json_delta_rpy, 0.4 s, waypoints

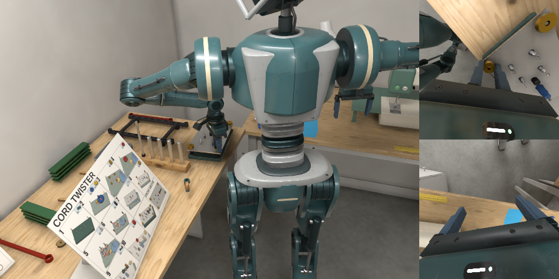R 273 -332 166, 0 0 -100, 0 100 0, 110. L 255 202 66, 0 0 -100, 95 31 0, 24. Base. Camera -903 210 869, 84 2 -55, -3 -100 -7

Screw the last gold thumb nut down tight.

{"right": {"position": {"x": 0.1, "y": 0.1, "z": 0.0}}, "left": {"position": {"x": 0.7, "y": 0.7, "z": -0.6}, "rotation": {"roll": 0.0, "pitch": 0.0, "yaw": -47.5}, "grip": 0.19}, "base": {"forward": -0.5, "left": 0.2, "turn_left": 0.0}}
